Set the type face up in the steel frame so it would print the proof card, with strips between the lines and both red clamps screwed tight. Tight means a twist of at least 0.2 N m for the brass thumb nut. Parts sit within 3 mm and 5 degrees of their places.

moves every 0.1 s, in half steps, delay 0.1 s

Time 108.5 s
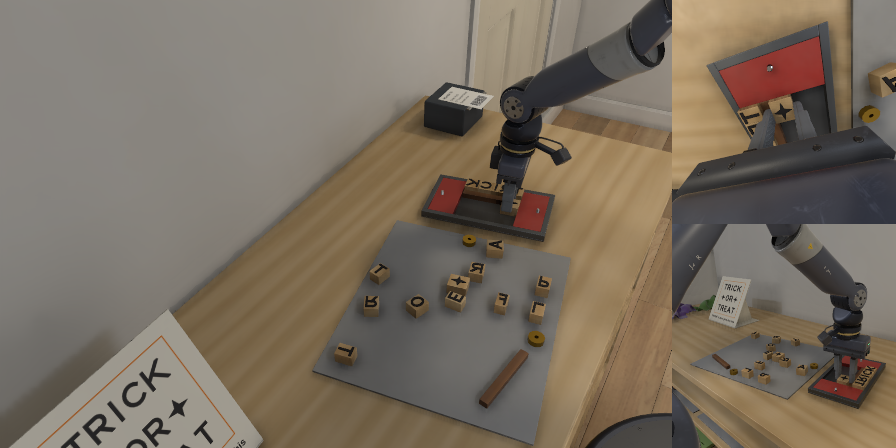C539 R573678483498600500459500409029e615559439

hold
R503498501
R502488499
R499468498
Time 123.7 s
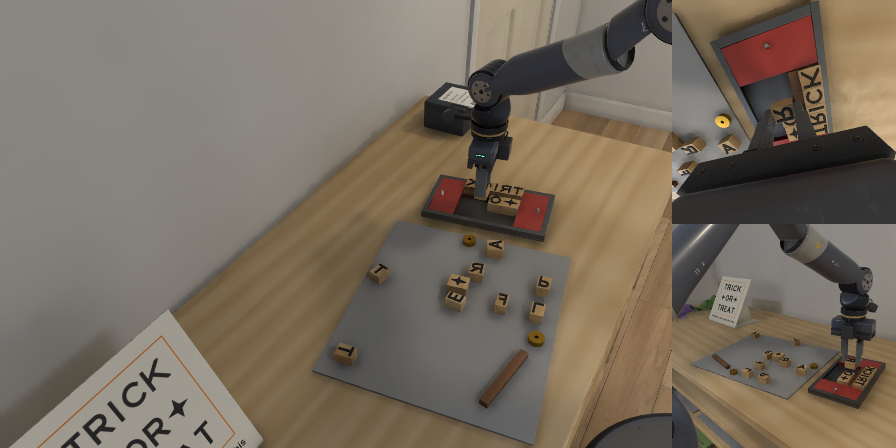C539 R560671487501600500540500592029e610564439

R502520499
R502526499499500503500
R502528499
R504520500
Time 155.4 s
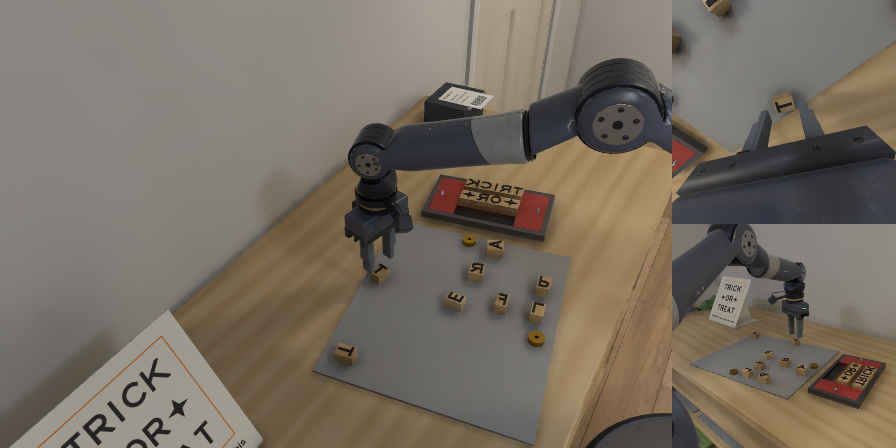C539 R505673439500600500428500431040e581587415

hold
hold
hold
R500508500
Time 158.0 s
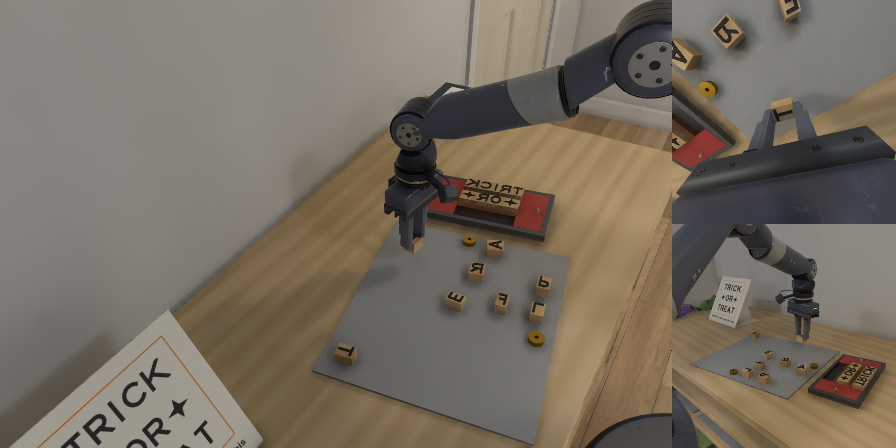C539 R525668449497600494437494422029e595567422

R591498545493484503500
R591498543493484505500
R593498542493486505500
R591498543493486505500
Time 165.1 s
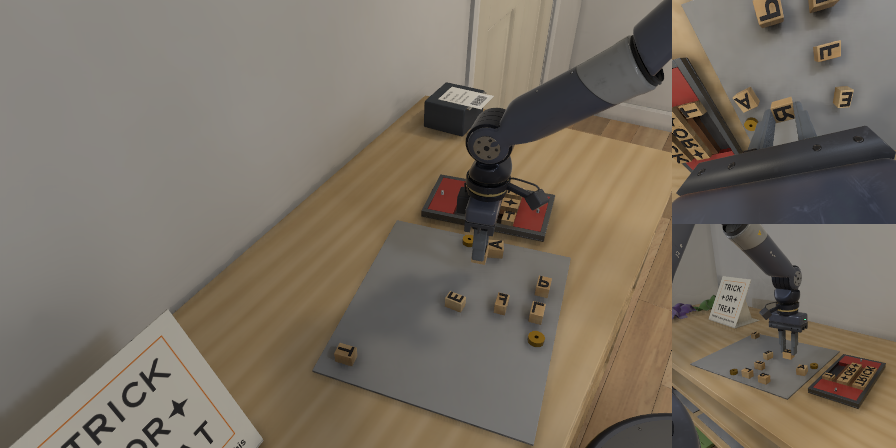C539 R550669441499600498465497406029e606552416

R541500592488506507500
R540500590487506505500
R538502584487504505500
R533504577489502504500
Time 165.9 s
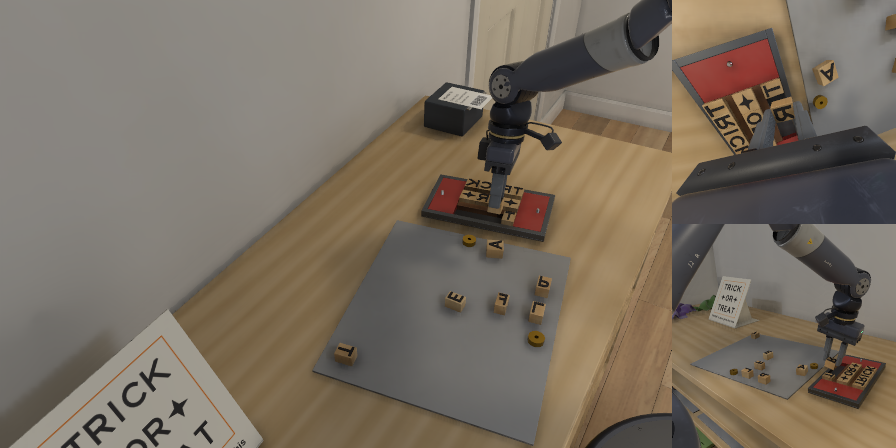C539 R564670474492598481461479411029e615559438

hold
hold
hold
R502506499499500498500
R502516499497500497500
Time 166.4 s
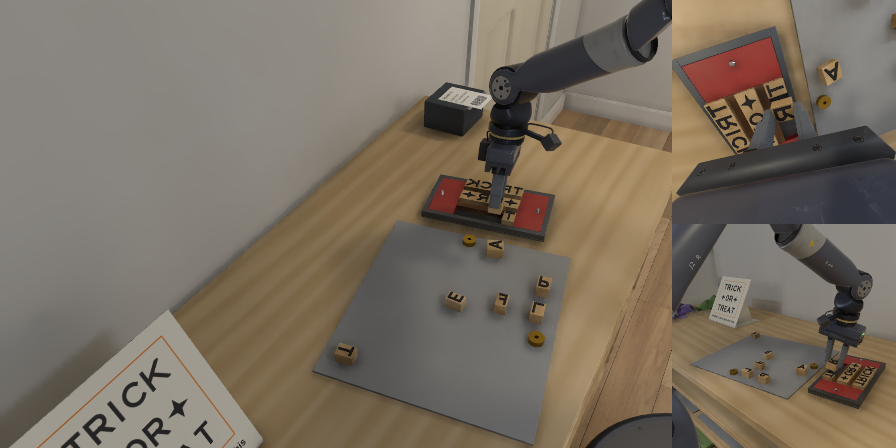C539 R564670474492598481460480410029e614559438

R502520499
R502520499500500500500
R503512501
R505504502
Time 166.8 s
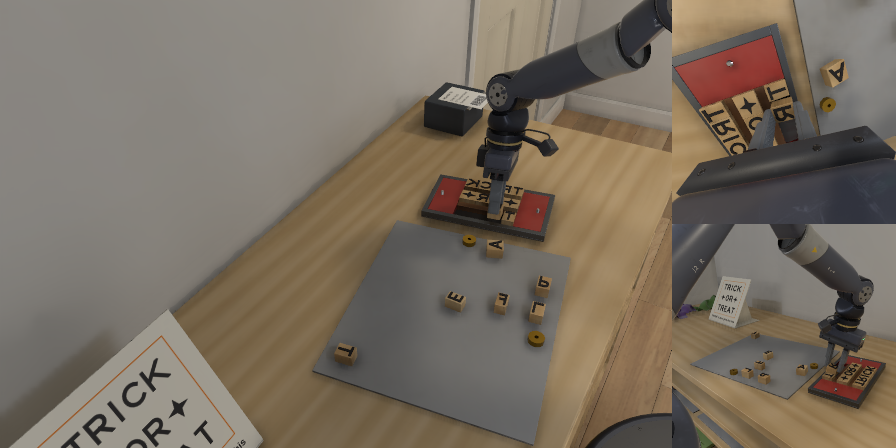C539 R564674474493598480460479411029e613562440

hold
R503498503502500499500
R503502501512500493500
R501506497524500489500
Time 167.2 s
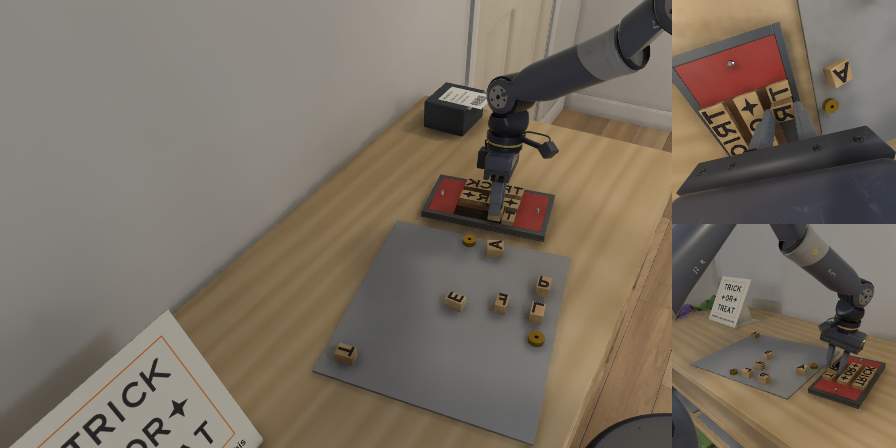C539 R564675475494598480460479411029e613562440

R500508496528500490500
R500508496522500492500
R505506496511500496500
R509506495504500499500
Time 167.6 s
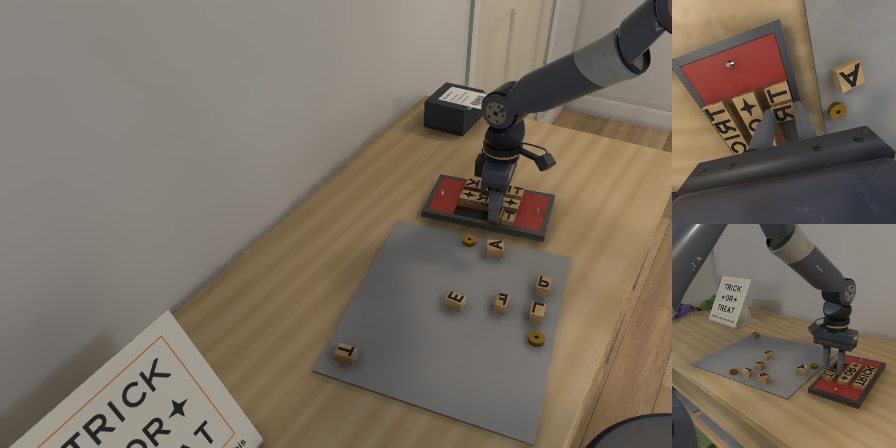C539 R564677474501600498459498409029e610560435

hold
R504500499
hold
hold
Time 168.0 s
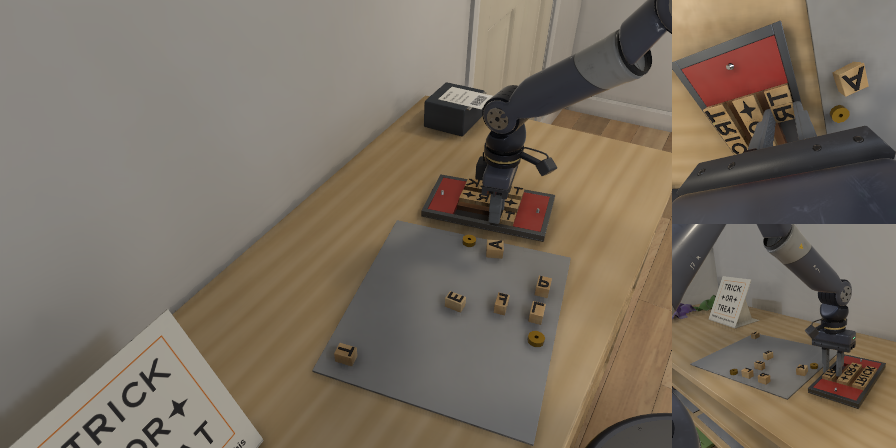C539 R565678474501600499459500409029e610560435

R504500499499500498515
R504500499499500498506
R502498499500500500500
hold
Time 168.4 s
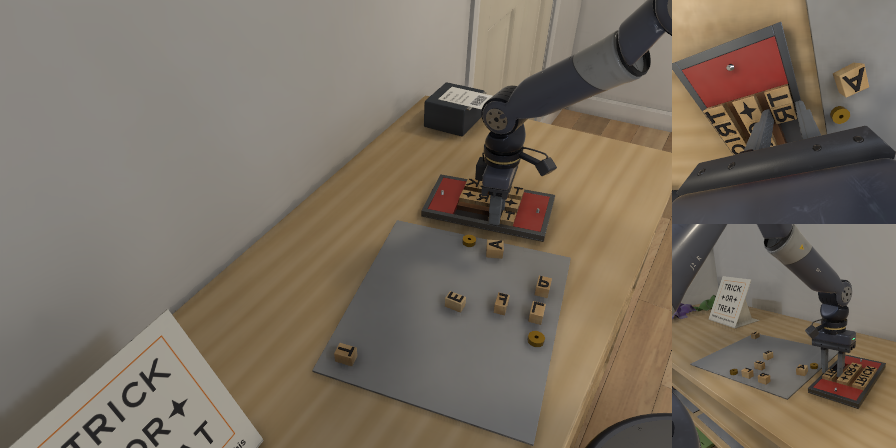C539 R565678474502600499459500409039e610560435

R501488497
R501468497
R494458483500516500500
R478464457500540500500
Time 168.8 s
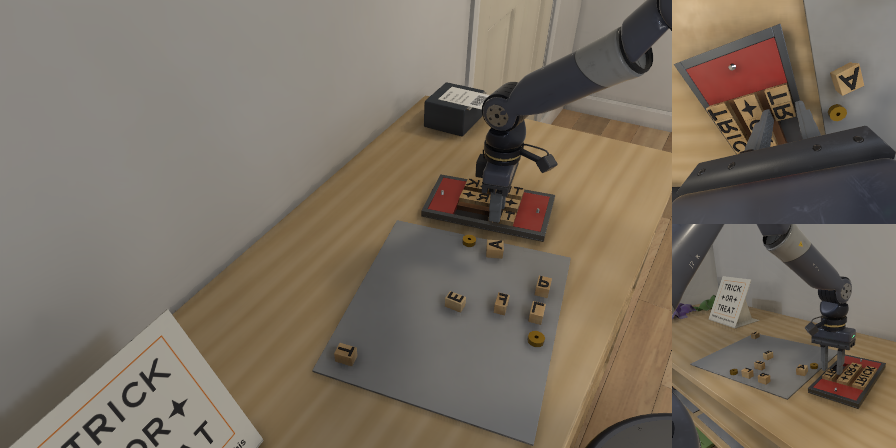C539 R565673473502600499458500409035e611557432

R467478435502558499505
R461490425503570501500
R460496421501574502500
R457498420501574502500
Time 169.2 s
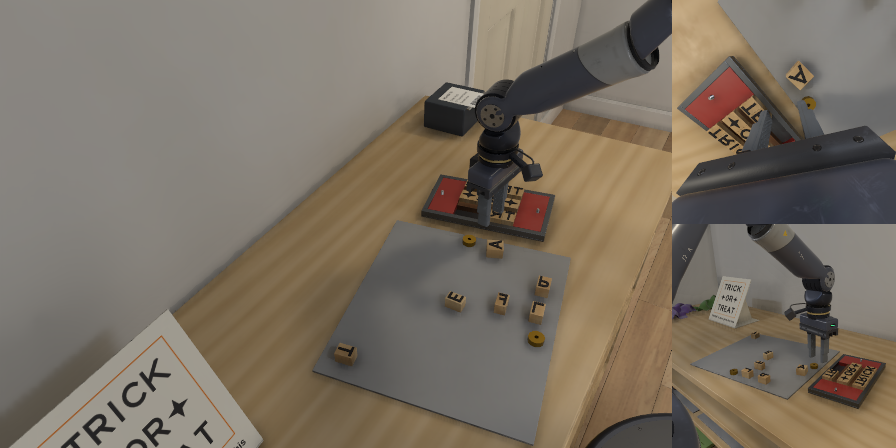C539 R558670461502600500426501432040e609554425

R457498418501576502500
R459498419500576500500
R461498418500576500500
R459500419501576502500
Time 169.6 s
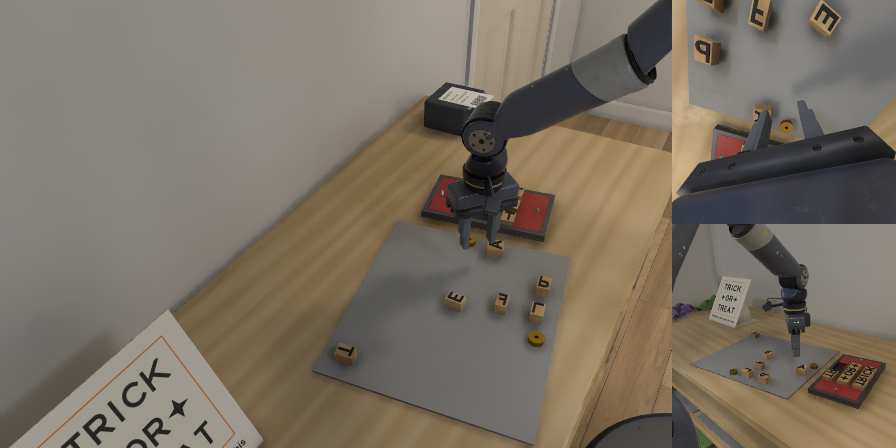C539 R548669443501600500401501483040e604554416

R461500423501574502500
R464498426501568502500
R473504438499556503500
R483512459498538501500
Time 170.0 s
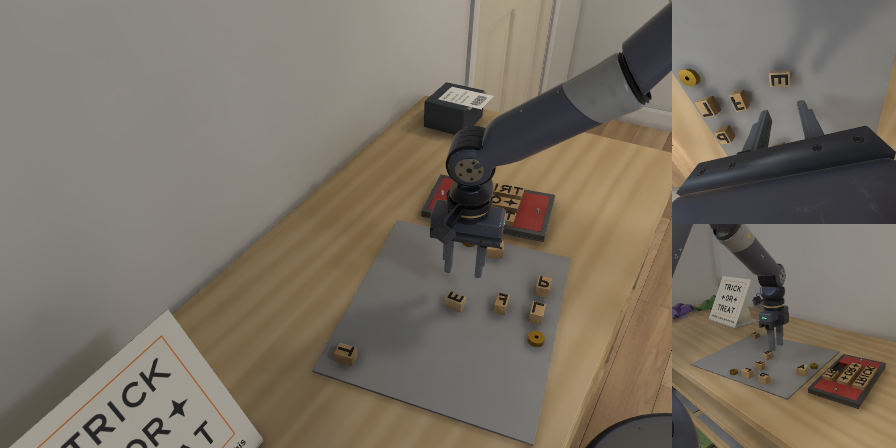C539 R538670424500600501409500542040e599555406

R490514480498522501500
R498508494
hold
hold
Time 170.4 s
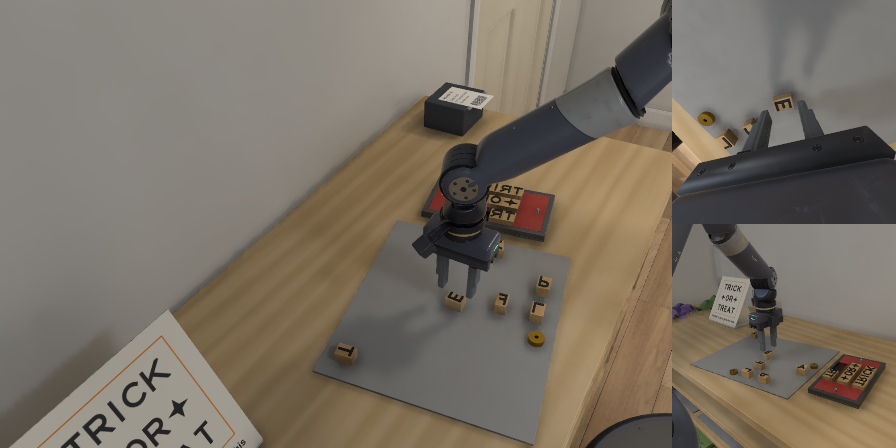C539 R536672420500600500416500555040e597557405

hold
R503510501
R503522501500502500500
R503524501
R503520501
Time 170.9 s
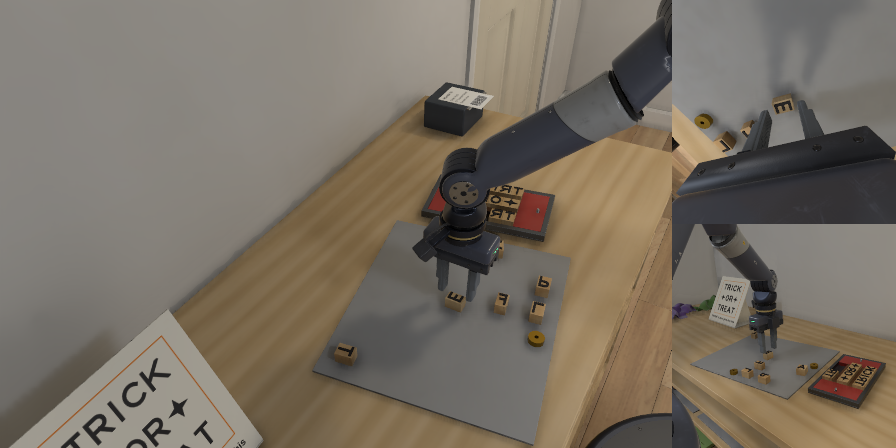C539 R537675420500600500417500555040e596558405

R503512501
R504506500
hold
R502498499
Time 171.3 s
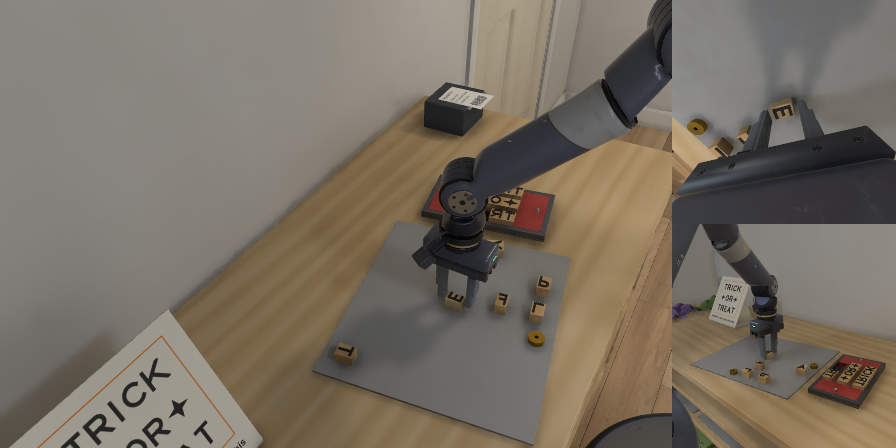C539 R537678420500600500417500556040e595560406

R502498499500500500480
hold
hold
hold
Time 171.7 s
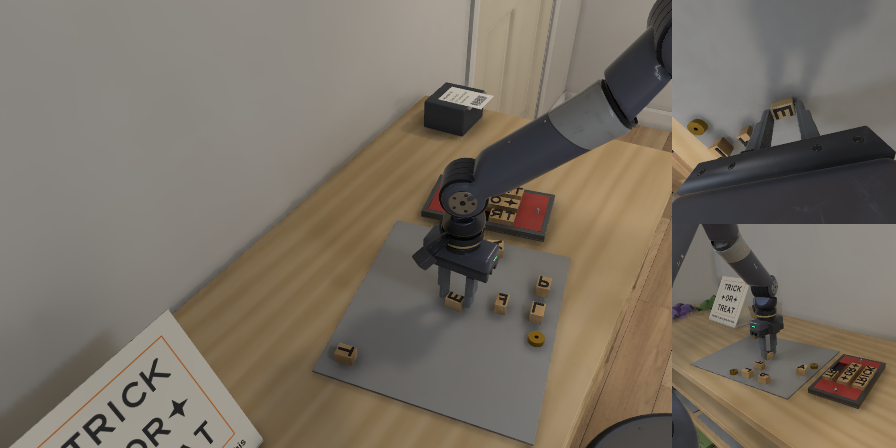C539 R537678420500600500417500556030e595560406

hold
hold
R503480501
R503460503501498502500
R508448516499486503500
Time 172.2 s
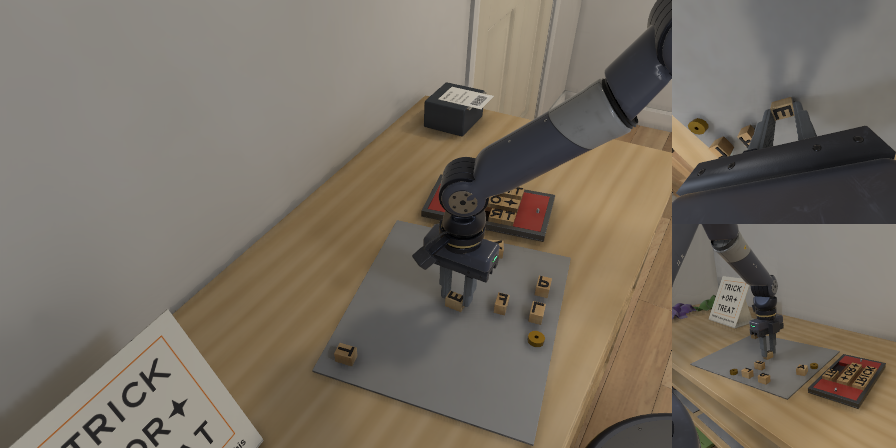C539 R537676420500600500417500555029e597557405

R515450535496470501500
R524468557494452502500
R531488572495438504500
R533498577494432507500
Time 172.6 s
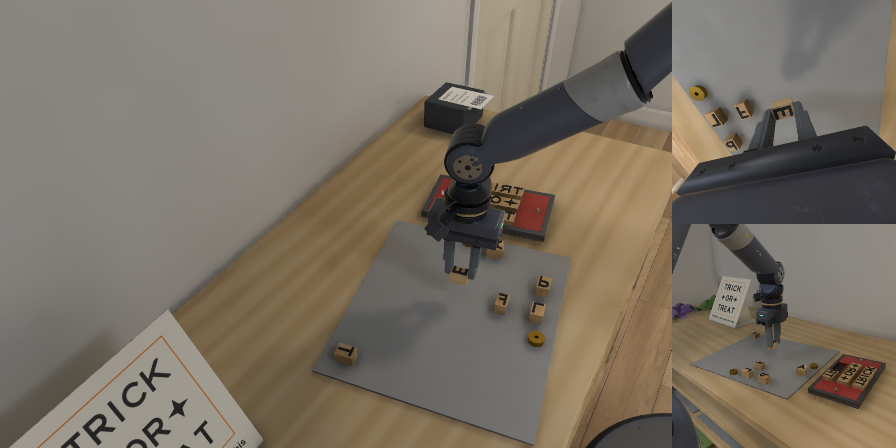C539 R539668427499600497407500536029e601554409

R531498576494432507500
R531498578496432508500
R531500578497432510500
R532500575495432510500
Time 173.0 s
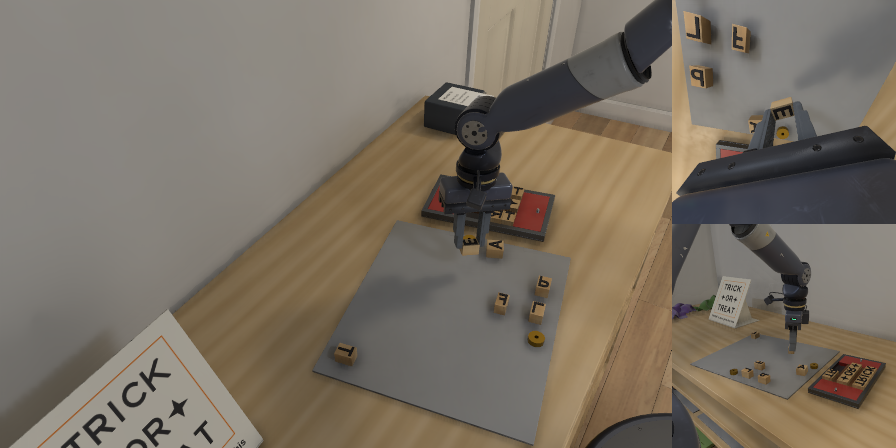C539 R547667447496600491403494478029e606555422

R532498575495432510500
R533498577498432511500
R532498574499434513500
R531498572499436513500
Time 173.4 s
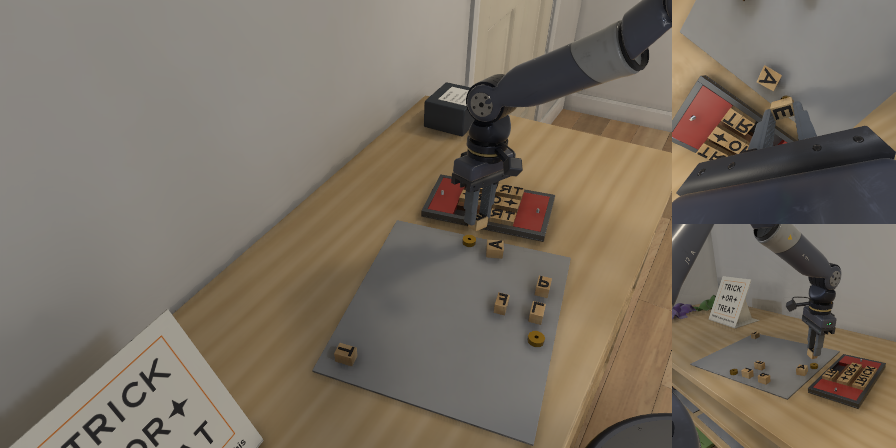C539 R553668461494599486422486439029e609557429

R526502565498444511500
R519508546499458509500
R512514527500474506500
R506510511501488504500
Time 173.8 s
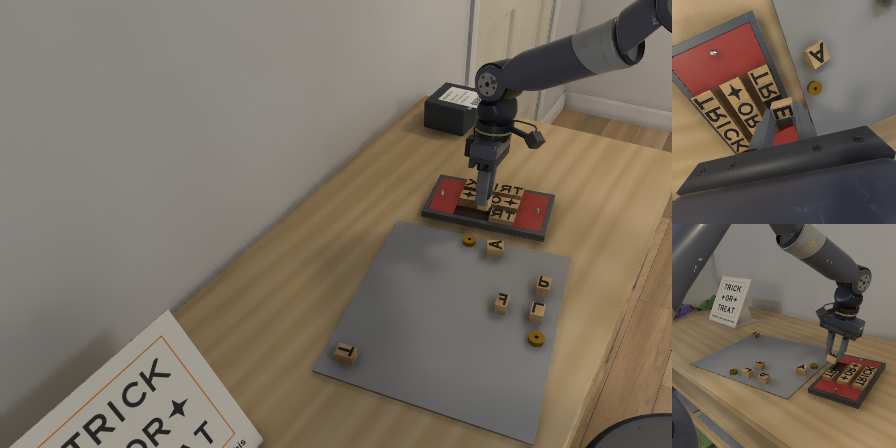C539 R558669476492598481457479412029e612562439

R503504501
hold
hold
R499508498
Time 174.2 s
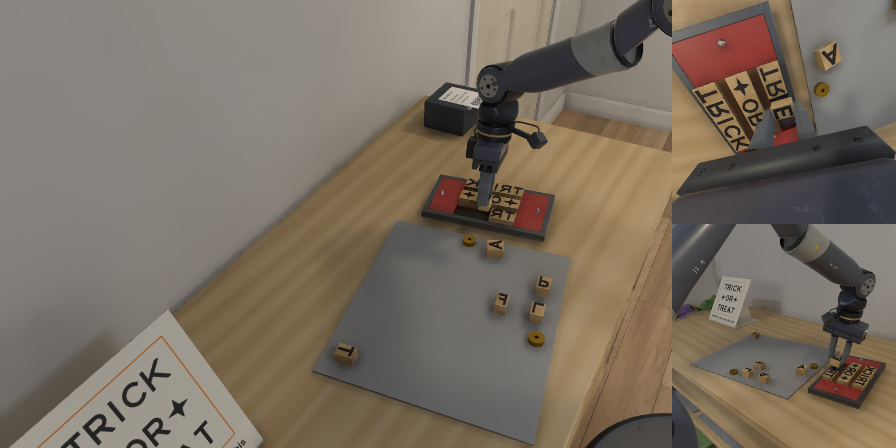C539 R559670477491598481460479411029e612562440

R499518498
R499522498
R502520499
R503512501
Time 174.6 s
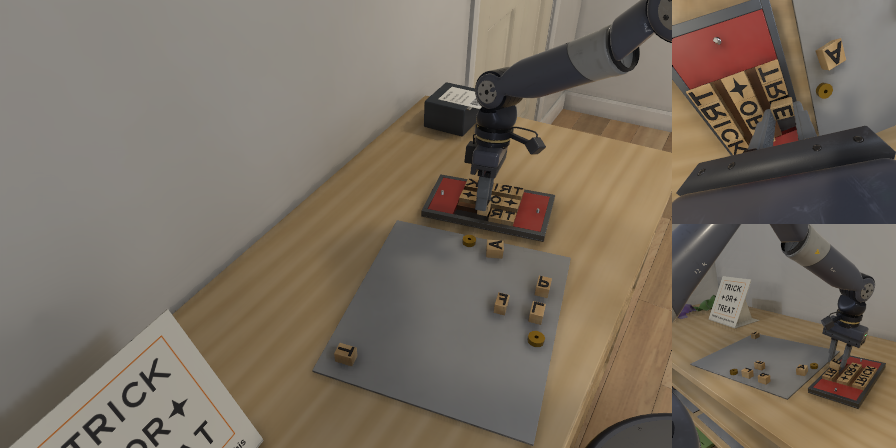C539 R558674477492598481460479411029e611564440

R503504503500500500500
R503498503
R503498503501500497500
R503502501512500493500
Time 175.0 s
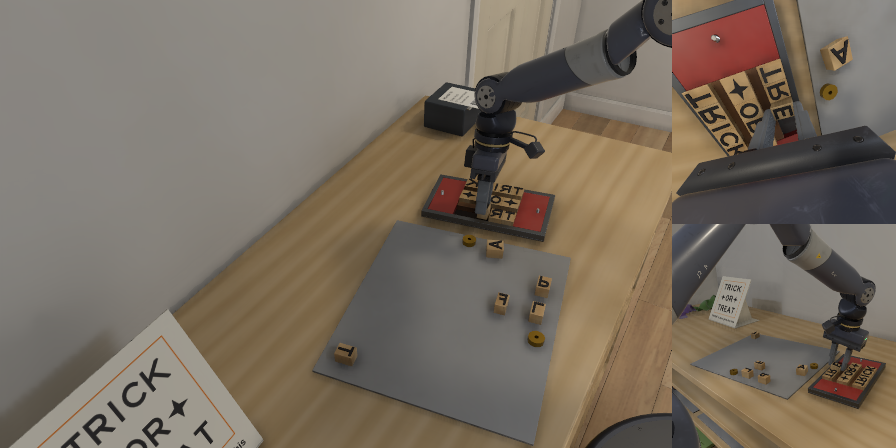C539 R558675477492598481460479411029e610565441

R501508497522500490500
R500508496526500490500
R502508495522500492500
R506508493
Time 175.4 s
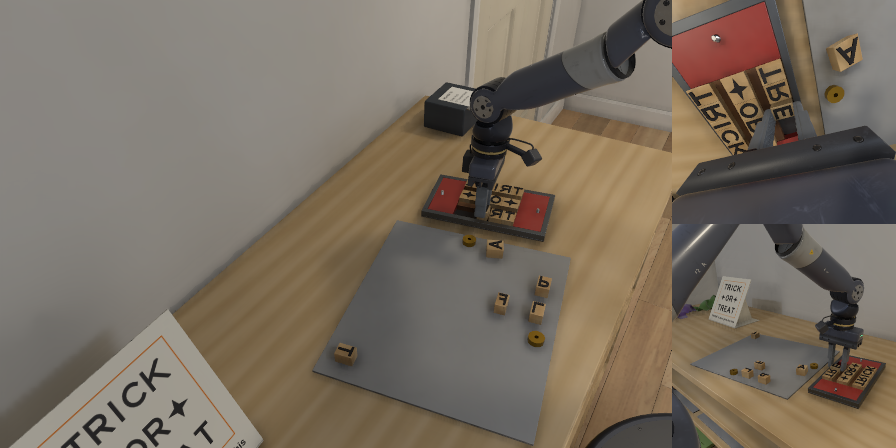C539 R558677477499600497459496409029e607563436

R509506495504500499500
hold
R502500499
hold
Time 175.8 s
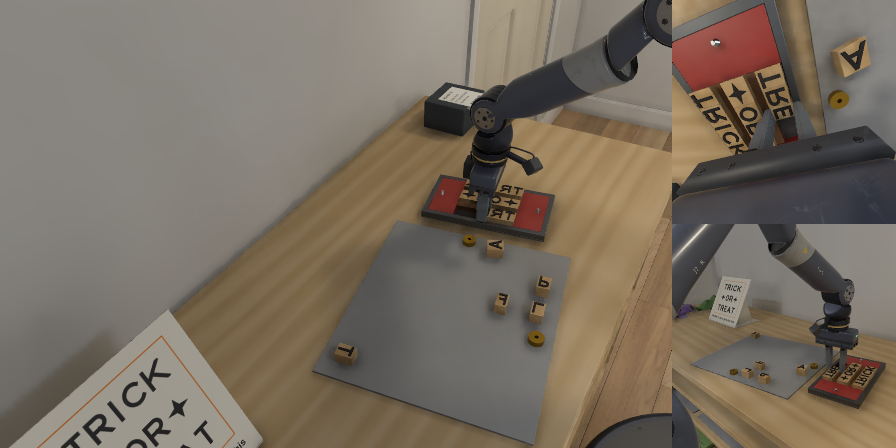C539 R559678476500600500459500409029e607563435

hold
R502500499500500500514
R502500499500500500506
R502496499
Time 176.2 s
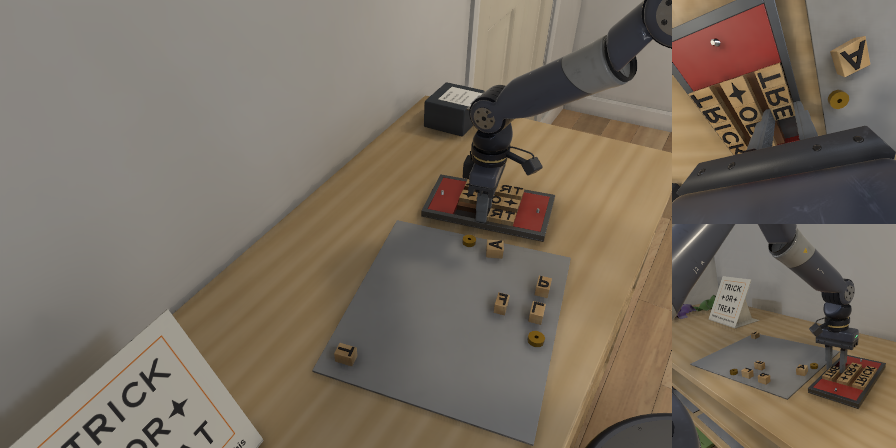C539 R559678476500600500459500409035e607563435

R501478497
R502460495500494500500
R503458486500470500500
R502466476500446500505
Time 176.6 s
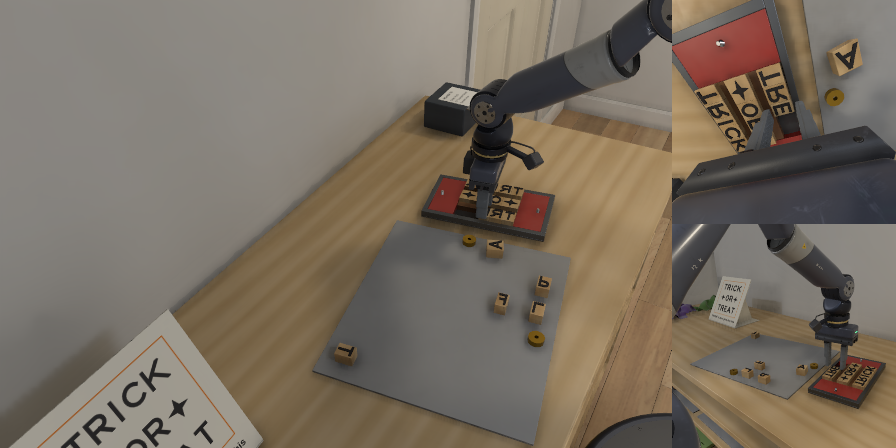C539 R559673476500600500463500407035e609559433

R503480467500430500500
R503492463500424500500
R503498463498424501500
R503498463498424501500
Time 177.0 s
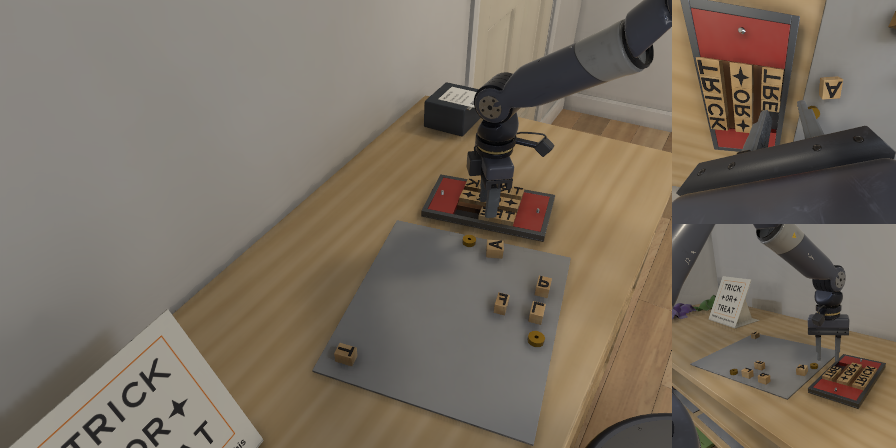C539 R559670468500600500515500401040e610555429

R502500461500424500500
R503498463500422500500
R504498464500424500500
R504498464500424500500
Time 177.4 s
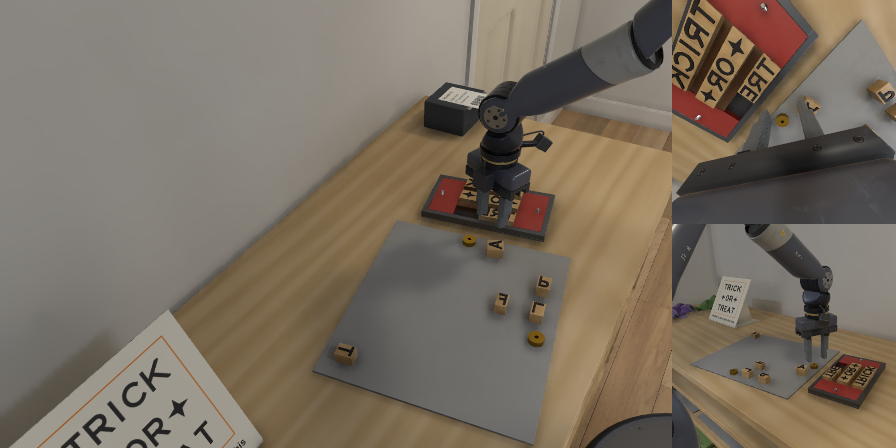C539 R560670460500600500568500427040e610553424

R504500464500428500500
R503502467500432500500
R502508478500452500500
R503514484498470501500
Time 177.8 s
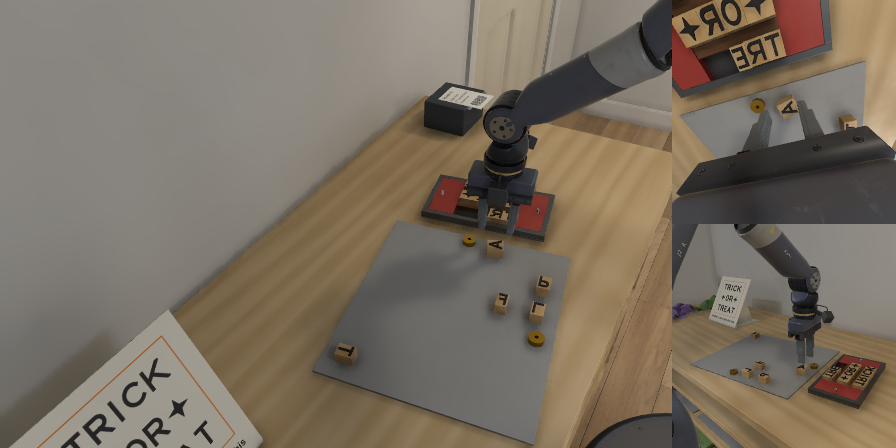C539 R560670453501600500595500470040e610551421

R502512493498486501500
R501504497501496502500
R502500499
hold
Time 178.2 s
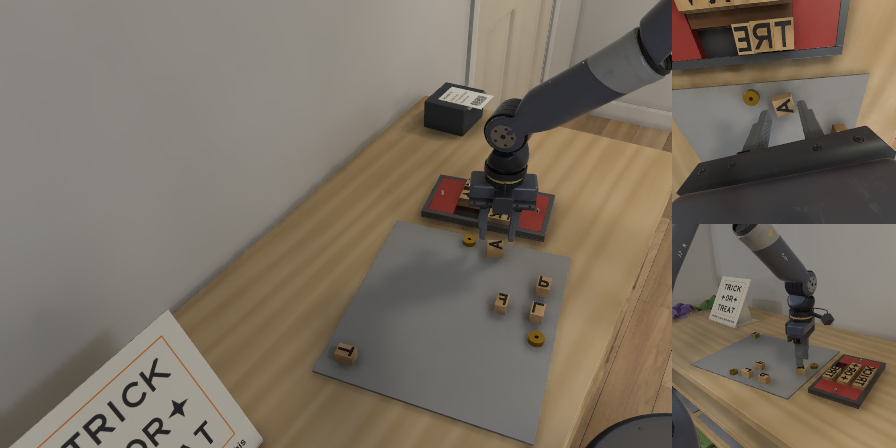C539 R560672452500600500598500480040e609552421

hold
R502510499
R501520497
R501522497
